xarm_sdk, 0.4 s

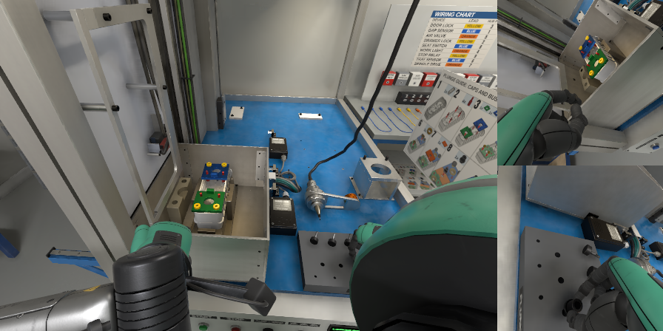R 187 -507 863, 0 1 -100, 96 27 1, 5, tips 15 31 124, 16 59 125, 6 44 69, -10 40 61, -21 39 55. L 319 -63 1073, 26 25 -93, -83 55 -9, 0, tips 33 -78 95, 29 -110 121, 5 -40 64, -10 -37 59, -22 -38 54. Base. Head -36 36. Camera 83 -51 1437, 65 -47 -60, -58 -81 2
right.set_servo_cartesian([187.3, -506.9, 863.5, 179.7, -0.6, 105.9])
right.set_gripper_position(49)
right.move_thumb(15.1, 31.4, 124.1)
right.move_index(15.6, 59.4, 125.2)
right.move_middle(6.5, 44.2, 68.5)
right.move_ring(-9.9, 40.2, 60.9)
right.move_little(-21.0, 39.5, 54.8)
left.set_servo_cartesian([319.1, -62.5, 1072.5, -174.5, 20.4, -121.5])
left.set_gripper_position(0)
left.move_thumb(32.6, -77.6, 94.6)
left.move_index(28.7, -109.6, 121.3)
left.move_middle(5.4, -40.3, 64.3)
left.move_ring(-9.7, -37.4, 58.9)
left.move_little(-22.2, -37.8, 54.0)
base.move(0.0, 0.0, 0.0)
head.move(-35.6, 35.5)

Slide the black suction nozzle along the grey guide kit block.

right.set_servo_cartesian([183.5, -511.7, 880.9, 179.7, -0.6, 105.9])
right.set_gripper_position(0)
right.move_thumb(16.1, 39.8, 121.5)
right.move_index(17.6, 50.4, 122.2)
right.move_middle(6.6, 44.3, 63.6)
right.move_ring(-9.9, 41.2, 57.2)
right.move_little(-21.2, 40.4, 52.1)
left.set_servo_cartesian([319.0, -62.5, 1072.6, -174.6, 20.4, -121.6])
left.move_thumb(32.8, -77.9, 95.0)
left.move_index(29.3, -109.0, 121.3)
left.move_middle(5.4, -40.3, 64.2)
left.move_ring(-9.5, -37.6, 59.6)
left.move_little(-22.1, -37.8, 54.0)
base.move(0.0, 0.1, 0.0)
